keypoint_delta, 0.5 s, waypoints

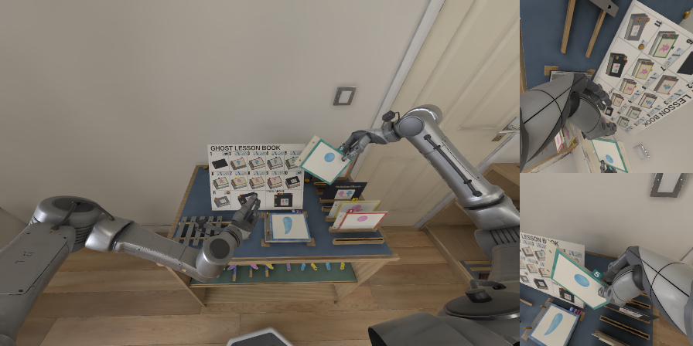R 314 386 525, -55 81 -19, -7 18 98, 0, tips 17 41 133, 25 57 135, 6 56 134, -11 54 131. L -19 479 394, 48 -31 82, -8 -95 -31, 36, tips 14 -25 134, 26 -77 136, 7 -77 135, -11 -43 71. Base. Head -12 41. Camera 1469, 0 67 75, 100 0 0

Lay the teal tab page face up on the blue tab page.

R468534483459457487457460487t499522491i497486494m500496498r499496498 L472482548591514408565501449t499500500m500500500r500500499 B500500500
